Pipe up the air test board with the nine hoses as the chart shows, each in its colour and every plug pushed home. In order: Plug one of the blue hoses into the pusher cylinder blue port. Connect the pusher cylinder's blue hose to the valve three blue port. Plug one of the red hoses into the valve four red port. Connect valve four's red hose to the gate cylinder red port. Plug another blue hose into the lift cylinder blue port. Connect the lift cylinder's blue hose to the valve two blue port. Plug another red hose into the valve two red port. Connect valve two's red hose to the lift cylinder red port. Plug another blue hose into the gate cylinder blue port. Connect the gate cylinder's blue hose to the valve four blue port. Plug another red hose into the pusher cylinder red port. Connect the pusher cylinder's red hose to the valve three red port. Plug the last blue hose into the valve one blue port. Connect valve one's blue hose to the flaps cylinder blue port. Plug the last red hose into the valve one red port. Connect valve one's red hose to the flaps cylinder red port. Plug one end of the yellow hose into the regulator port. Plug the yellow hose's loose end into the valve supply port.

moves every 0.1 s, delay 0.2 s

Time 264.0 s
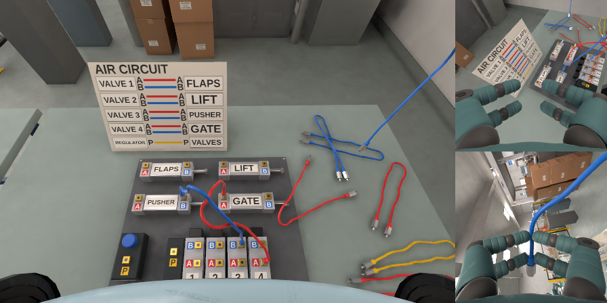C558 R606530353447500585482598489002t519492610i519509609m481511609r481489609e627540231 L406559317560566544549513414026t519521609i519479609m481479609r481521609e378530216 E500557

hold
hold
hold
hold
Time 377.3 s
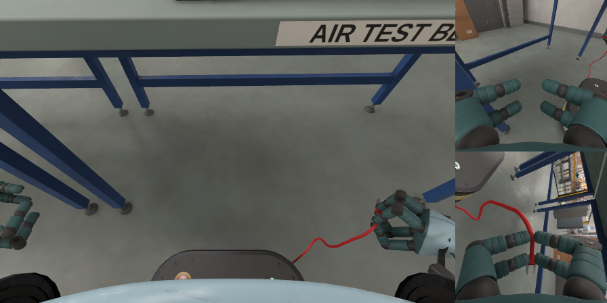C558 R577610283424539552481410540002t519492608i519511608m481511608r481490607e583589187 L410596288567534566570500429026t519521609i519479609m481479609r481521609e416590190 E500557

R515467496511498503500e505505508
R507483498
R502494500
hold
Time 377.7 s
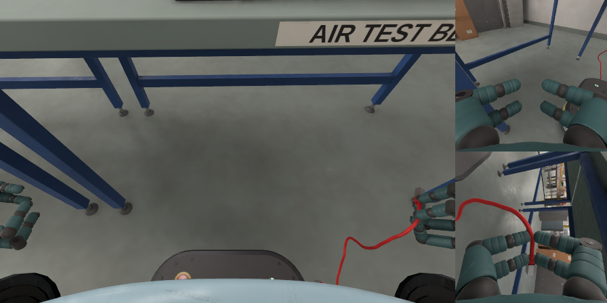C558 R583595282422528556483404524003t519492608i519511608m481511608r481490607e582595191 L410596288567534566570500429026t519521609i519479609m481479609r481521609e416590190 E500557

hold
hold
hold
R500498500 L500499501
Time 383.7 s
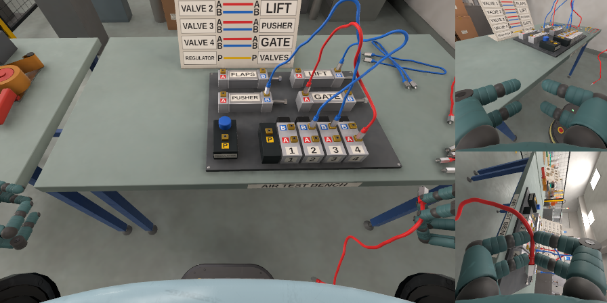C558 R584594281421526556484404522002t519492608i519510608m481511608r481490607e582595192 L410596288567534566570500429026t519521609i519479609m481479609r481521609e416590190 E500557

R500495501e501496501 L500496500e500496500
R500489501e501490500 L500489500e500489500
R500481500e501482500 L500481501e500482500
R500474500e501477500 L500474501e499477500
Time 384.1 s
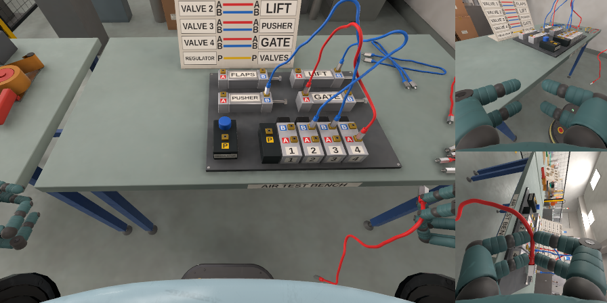C558 R584594282421526556484404522002t519492608i519510608m481511608r481490607e582596192 L410596288567534566570500429026t519521609i519479609m481479609r481521609e416590189 E500557

R500470500e502474500 L500470501e499474500
R500470500e502474501 L500469500e499473500
R500472500e501474501 L500472500e500474500
R500473501e501474501 L500473500e500474500
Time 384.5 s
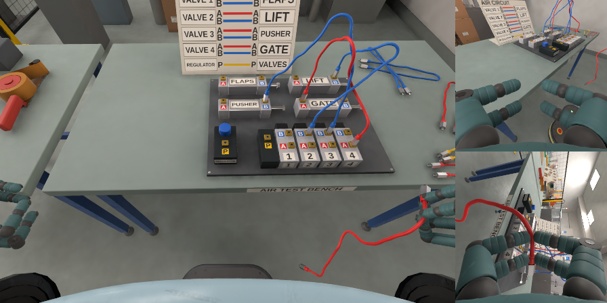C558 R584592282421526556484404522002t519492608i519510608m481511608r481490607e582596192 L410595288567534566570500429026t519521609i519479609m481479609r481521609e415591190 E500557

R500473501e501474501 L500474501e500474500
R500474501e501474500 L500474501e500474500
R500475500e500475500 L500476501e501475500
R500476500e500475500 L500476500e501475500
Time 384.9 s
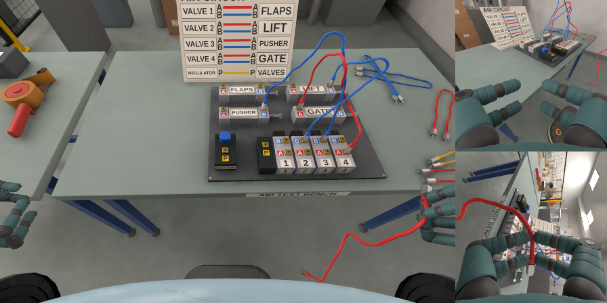C558 R584592282421526556484404522002t519492608i519510608m481511608r481490607e582596192 L410594288567534566570500429026t519521609i519479609m481479609r481521609e415591189 E500557

R500476500e500475500 L500476500e501475500
R500475500e500475500 L500475500e500475500
R500475500e500475500 L500475500e500475500
R500475501e501475500 L500475501e500475500
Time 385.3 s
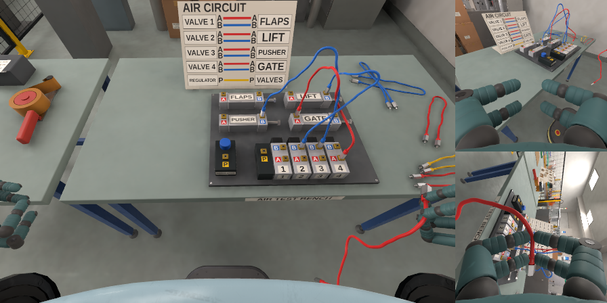C558 R584592282421526556484404522002t519492608i519510608m481511608r481490607e582596192 L410595288567534566570500429026t519521609i519479609m481479609r481521609e415591190 E500557

R500476501e500475501 L500476501e500475500
R500479501e499475500 L500479501e501475500
R500486500e498480500 L500486500e502480500
R500493500
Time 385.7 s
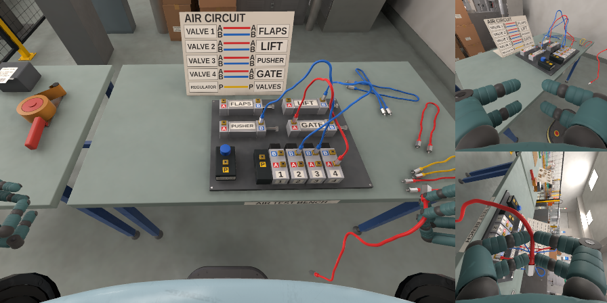C558 R584592282421526556484404522002t519492608i519510608m481511608r481490607e582596192 L410595288567534566570500429026t519521609i519479609m481479609r481521609e415591190 E500557

hold
hold
L500499501
hold
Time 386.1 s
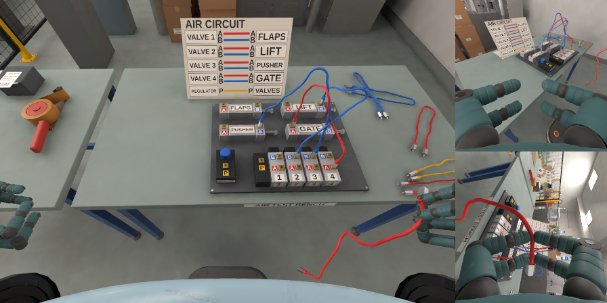C557 R584594282421526556484404522002t519492608i519510608m481511608r481490607e582595192 L410597288567534566571500429026t519521609i519479609m481479609r481521609e416590189 E500557

hold
hold
hold
hold
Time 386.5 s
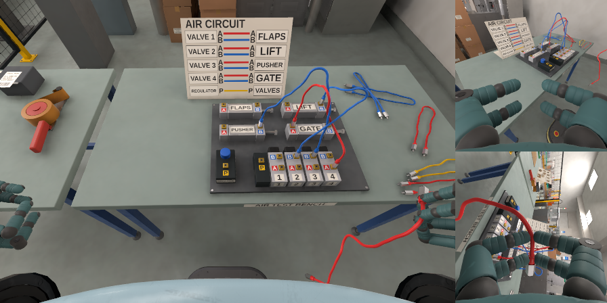C558 R584594281421526556484404522002t519492608i519510608m481511608r481490607e582595192 L410596288567534566571500429026t519521609i519479609m481479609r481521609e416590189 E500557

hold
hold
hold
hold
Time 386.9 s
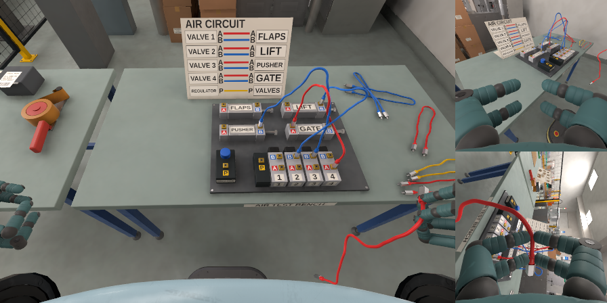C558 R584594281421526556484404522002t519492608i519510608m481511608r481490607e582595192 L410596288567534566570500429026t519521609i519479609m481479609r481521609e416590190 E500557

hold
hold
hold
hold
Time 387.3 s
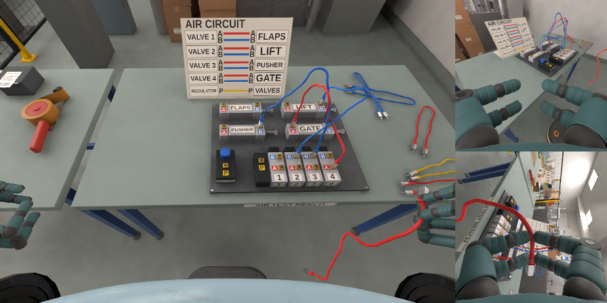C558 R584594281421526556484404522002t519492608i519510608m481511608r481490607e582595192 L410596288567534566570500429026t519521609i519479609m481479609r481521609e416590189 E500557

hold
hold
hold
hold
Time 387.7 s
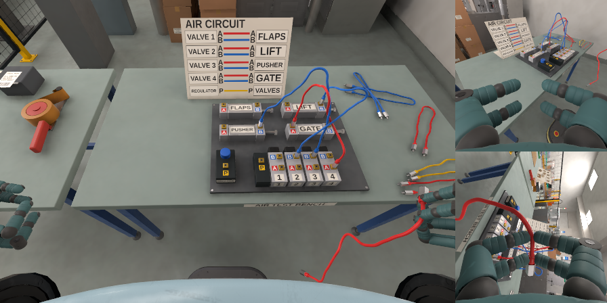C558 R584594281421526556484404522002t519492608i519510608m481511608r481490607e582595192 L410596288567534566570500429026t519521609i519479609m481479609r481521609e416590189 E500557

hold
hold
hold
hold
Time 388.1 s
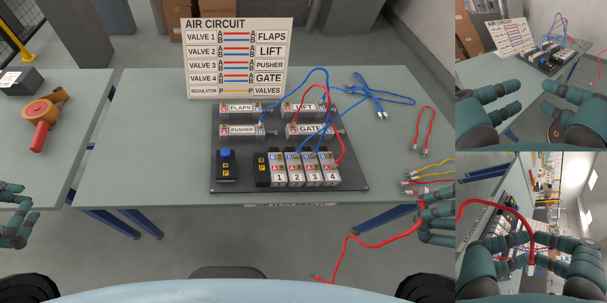C558 R584594281421526556484404522002t519492608i519510608m481511608r481490607e582595192 L410596288567534566570500429026t519521609i519479609m481479609r481521609e416590189 E500557

hold
hold
hold
hold
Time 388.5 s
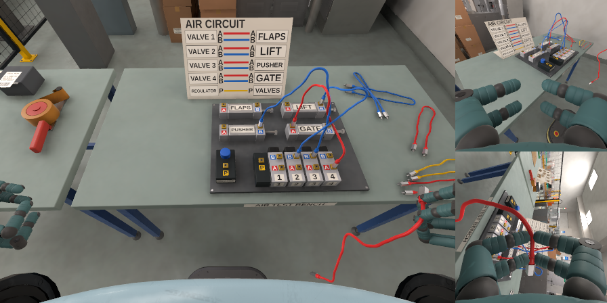C558 R584594281421526556484404522002t519492608i519510608m481511608r481490607e582595192 L410596288567534566570500429026t519521609i519479609m481479609r481521609e416590189 E500557

hold
hold
hold
hold
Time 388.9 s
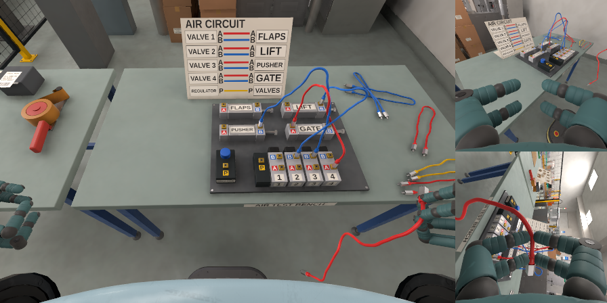C558 R584594281421526556484404522002t519492608i519510608m481511608r481490607e582595192 L410596288567534566570500429026t519521609i519479609m481479609r481521609e416590189 E500557

hold
hold
B500502500
B500512500
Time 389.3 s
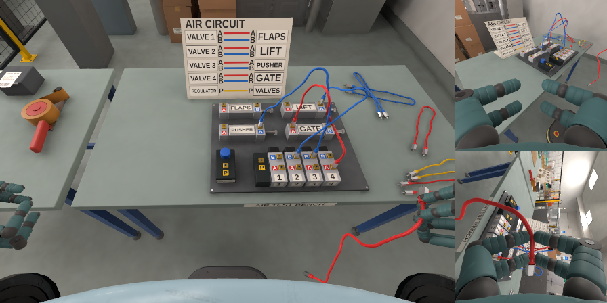C558 R584594281421526556484404522002t519492608i519510608m481511608r481490607e582595192 L410596288567534566570500429026t519521609i519479609m481479609r481521609e416590189 E500557

B500527500
B500540500
B499546500
B499544500
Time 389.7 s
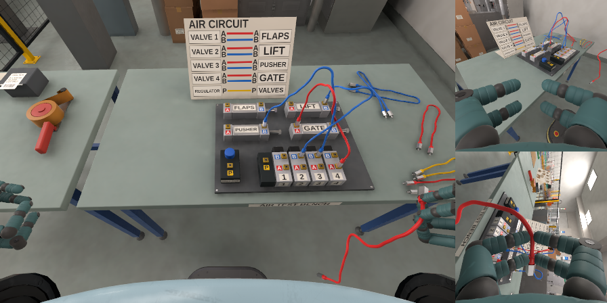C558 R583594282421525556485404522003t519492608i519510608m481511608r481490607e581595192 L409596288566534566571501429026t519521609i519479609m481479609r481521609e415590189 E500557

B499535500
B500520500
hold
hold
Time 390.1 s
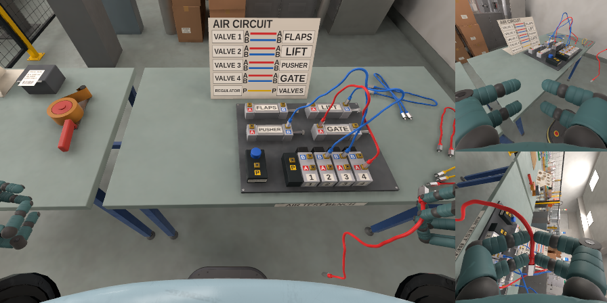C557 R585593281421527556483404522002t519492608i519510608m481511608r481490607e586595192 L411597288567533566570499429026t519521609i519479609m481479609r481521609e420590190 E500557

hold
hold
hold
hold
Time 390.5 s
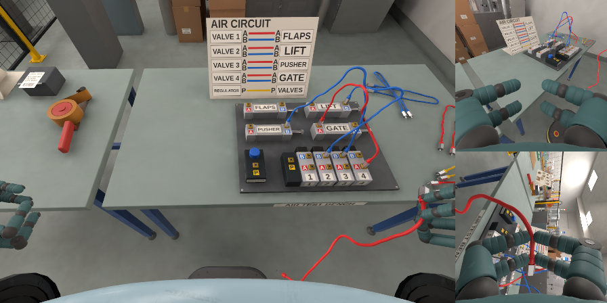C558 R583594282421526556484404522002t519492608i519510608m481511608r481490607e580595192 L410596288567534566571500429026t519521609i519479609m481479609r481521609e414590189 E500557

hold
hold
hold
hold
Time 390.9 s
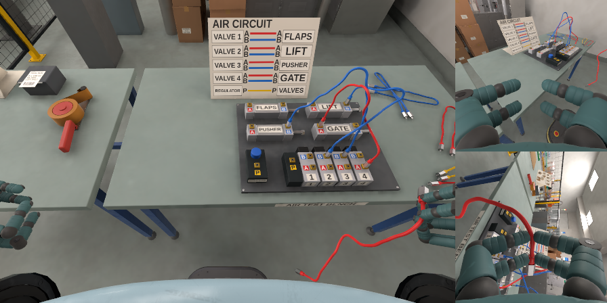C558 R584594281421526556484404522002t519492608i519510608m481511608r481490607e582595192 L410596288567534566570500429026t519521609i519479609m481479609r481521609e416590190 E500557

hold
hold
hold
hold
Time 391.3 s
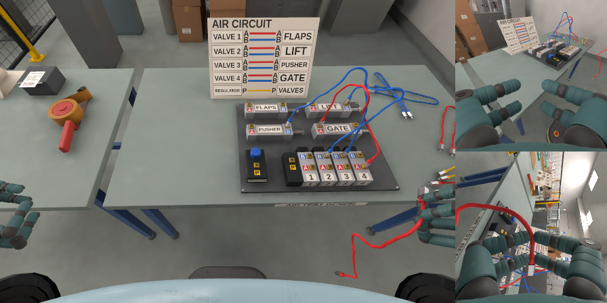C558 R584594281421526556484404522003t519492608i519510608m481511608r481490607e582595192 L410596288567534566570500429026t519521609i519479609m481479609r481521609e416590190 E500557

hold
hold
hold
hold
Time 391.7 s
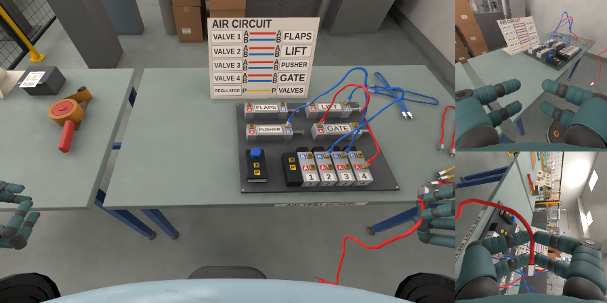C558 R584594281421526556484404522003t519492608i519510608m481511608r481490607e582595192 L410596288567534566570500429026t519521609i519479609m481479609r481521609e416590190 E500557

hold
hold
hold
hold
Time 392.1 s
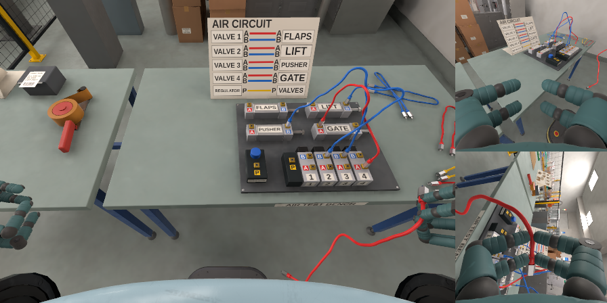C558 R584594282421526556484404522003t519492608i519510608m481511608r481490607e582595192 L410596288567534566570500429026t519521609i519479609m481479609r481521609e416590190 E500557

hold
hold
hold
hold
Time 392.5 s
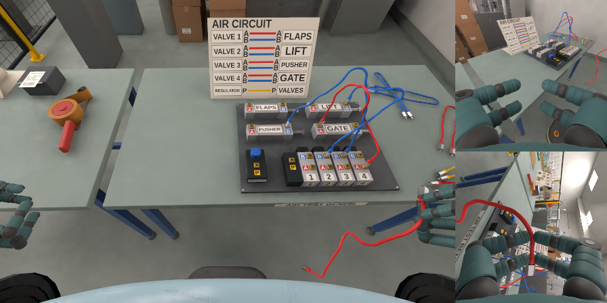C558 R584594281421526556484404522003t519492608i519510608m481511608r481490607e582595192 L410596288567534566570500429026t519521609i519479609m481479609r481521609e416590190 E500557

hold
hold
hold
hold
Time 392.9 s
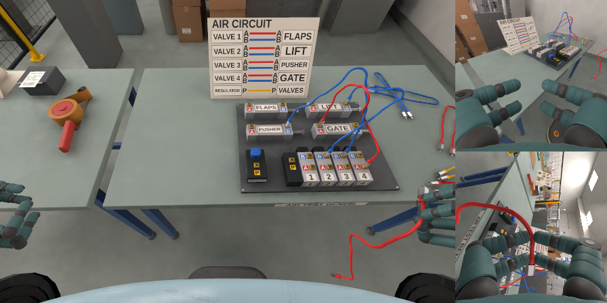C558 R584594281421526556484404522003t519492608i519510608m481511608r481490607e582595192 L410596288567534566570500429026t519521609i519479609m481479609r481521609e416590190 E500557

hold
hold
hold
hold
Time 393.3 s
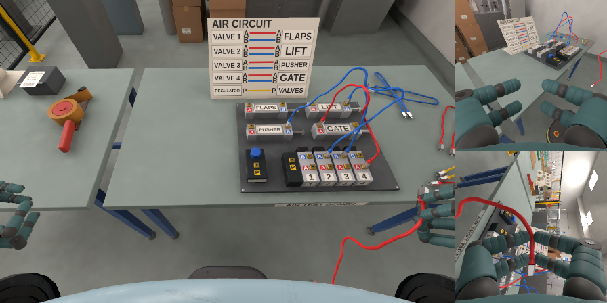C558 R584594281421526556484404522003t519492608i519510608m481511608r481490607e582595192 L410596288567534566570500429026t519521609i519479609m481479609r481521609e416590190 E500557

hold
hold
hold
hold
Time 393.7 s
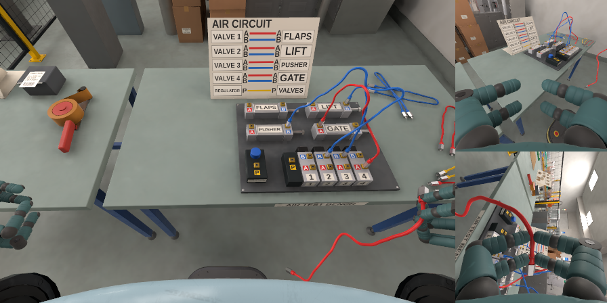C558 R584594282421526556484404522003t519492608i519510608m481511608r481490607e582595192 L410596288567534566570500429026t519521609i519479609m481479609r481521609e416590190 E500557

hold
hold
R499482503499497503500
R498462504499495505500
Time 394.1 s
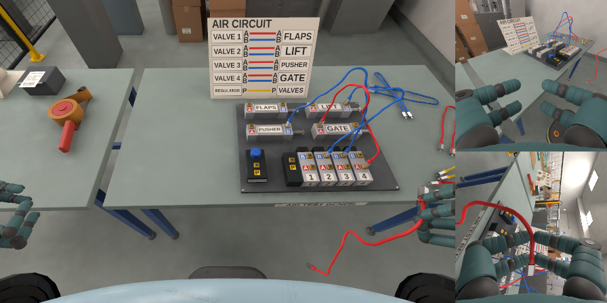C558 R584594281421526556484404522003t519492608i519510608m481511608r481490607e582595192 L410596288567534566570500429026t519521609i519479609m481479609r481521609e416590190 E500557

R496446505499492507500
R494438505499491508500e536490517
R491435505499490507500e538488519
R489433505500490507500e538486522
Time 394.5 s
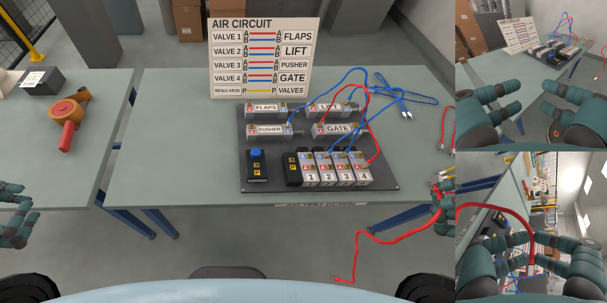C558 R583581283417522550488403523003t519492608i519510608m481511608r481490607e588594194 L410596288567534566570500429026t519521609i519479609m481479609r481521609e416590190 E500557

R486433506501491506500e537486525
R483434507501491506500e537484528
R478436509501492505500e536480531
R474438510500492504500t500508494i500489492m500490493r500510493
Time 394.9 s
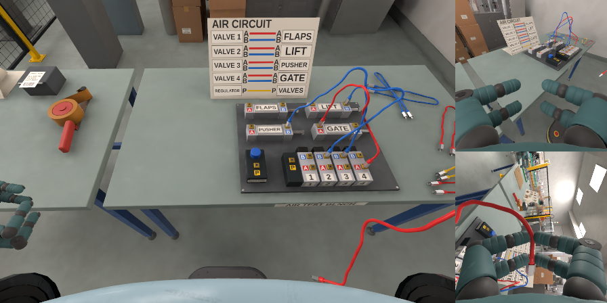C558 R579558284410517541492403522003t519492608i519510608m481511608r481490607e601590202 L410596288567534566570500429026t519521609i519479609m481479609r481521609e416590189 E500557

R467442513499493503500t500506496i500492495m500493495r500507496e533477541
R462446515497494502500t500504498i500495497m500496498r500504498e532471543
R456452518495496500500t500502499i500496499m500498499r500502500
R451458521493498499500r500502499
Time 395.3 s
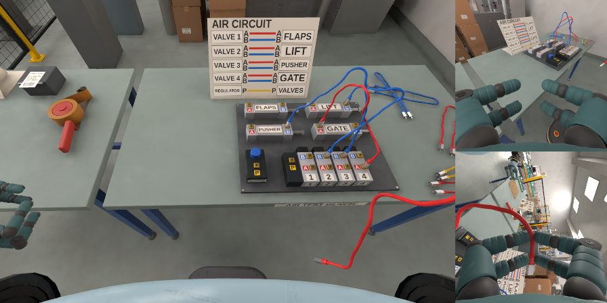C558 R570537288406515532492403522003t519492609i519511608m481511608r481490608e614582213 L410596288567534566571500429026t519521609i519479609m481479609r481521609e416590189 E500557

R445467524492500498500t500503498i500495498m500496498r500503498
R442474527492501497500t500504497i500495497m500495497
R440483529492504497500t500505497i500494496r500504497
R440490532492506496500m500494497r500505497
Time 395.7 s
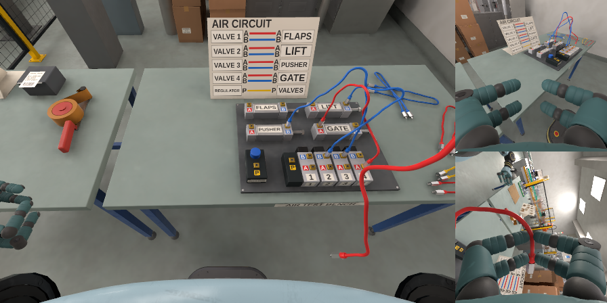C558 R553523296406520527489405530003t519491609i519510609m481512609r481490608e624566227 L410596288567534566571500429026t519521609i519479609m481479609r481521609e416590189 E500557

R441495534492509496500t500505496i500493495m500493495r500505496
R443498537493511497500t500506496r500506496
R445500540494513498500i500492494m500492495e486447540
R447500542496515499500i500491494m500492495r500507496e480449540
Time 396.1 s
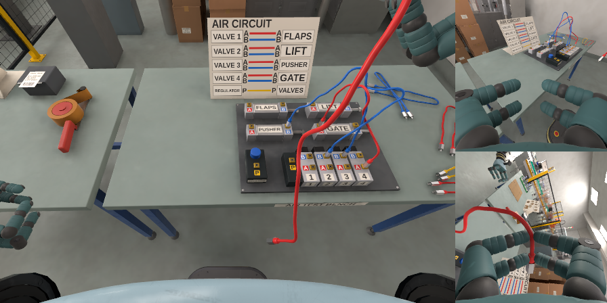C558 R532519307409528530485410541003t519491609i519510609m481512608r481490608e627546241 L410596288567534566571500429026t519521609i519479609m481479609r481521609e416590189 E500557

R450500545497516500500t500507495i500491493m500492494r500507495e475451538
R453500548498518502500i500490493m500491494r500508495
R457501551499519503500t500508494i500489492m500491493r500508494
R460503552500520503500m500490493r500509494
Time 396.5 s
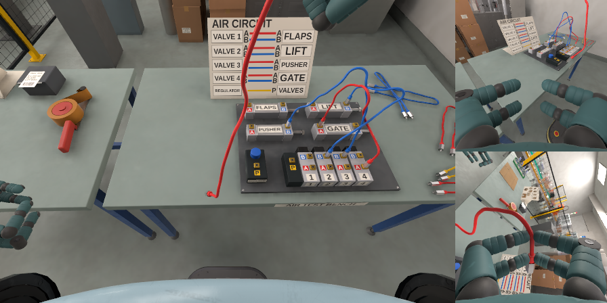C558 R515520323416533543491413548003t519491609i519510609m481511608r481490608e621527255 L410596288567534566571500429026t519521609i519479609m481479609r481521609e416590189 E500557

R468508551500520503500i500488491m500490492r500509493e445435507
R477512549500521502500t500509494m500489492r500510493e441440501
R486521546500521501500e453466514
R491532544499521500500m500494496r500505497e471500536
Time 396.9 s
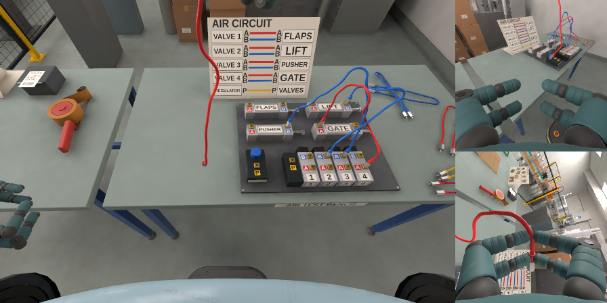C558 R502522341426531560505414551003t519492609i519510609m481509607r481493606e606507263 L410596288567534566571500429026t519521609i519479609m481479609r481521609e416590189 E500557

R495543538499520500500e488529552
R499552530498519500500t500507496i500491494m500497499r500502500e495541553
R502559519497517499500t500505497i500494496m500500501r500499501e493538543
R503563509496515499500t500504498i500495497m500501501r500498502e491534535
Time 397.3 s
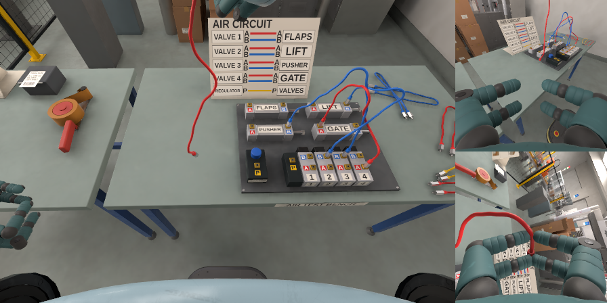C558 R499534356443534574515415551003t519492609i519510609m481507605r481495605e595502273 L410597288567534566571500429026t519521609i519479609m481479609r481521609e416590189 E500557

R503564501496514499500e493537532
R504562497496512500500e496544530
R504550496497509500500e499540523
R504530497498506500500e499525513
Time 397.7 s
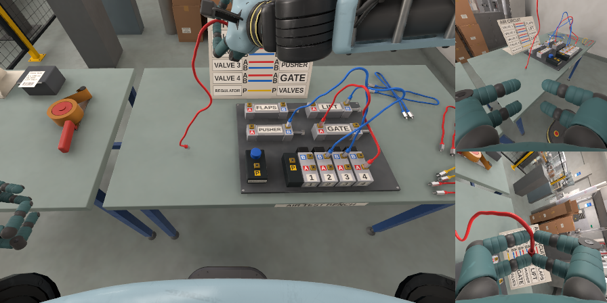C558 R499556360457539582523418551003t519492610i519511609m481508607r481493606e592515286 L410596288567534566571500429026t519521609i519479609m481479609r481521609e416590189 E500557

Re498512506
hold
hold
hold
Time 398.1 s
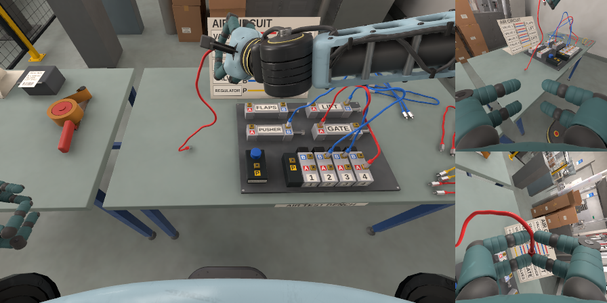C558 R500566360463541583527419552003t519492610i519511609m481508607r481493607e592525292 L410596288567534566570500429026t519521609i519479609m481479609r481521609e416590189 E500557

hold
hold
hold
hold
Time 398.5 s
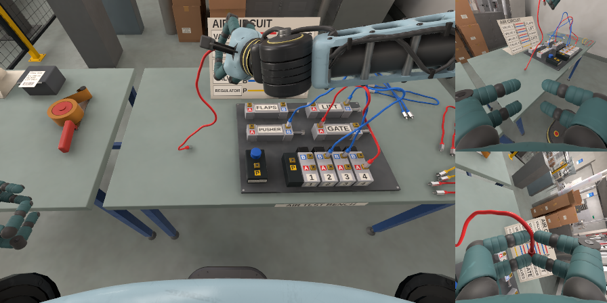C558 R500566360463541583527419552003t519492610i519511609m481508607r481493607e592525292 L410596288567534566570500429026t519521609i519479609m481479609r481521609e416590189 E500557

hold
R502509492493498499500
R504520486486497497500
R505528481482496496500
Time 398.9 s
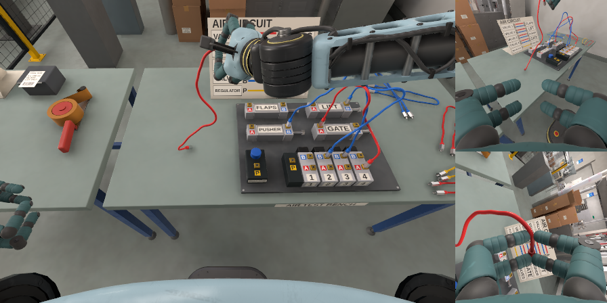C558 R500567360463541583527419552003t519492610i519511609m481508607r481493607e592525292 L410596288567534566570500429026t519521609i519479609m481479609r481521609e416590189 E500557

R506529478480496495500
R506528476479496495500
R507526474479496495500
R506524472479496495500
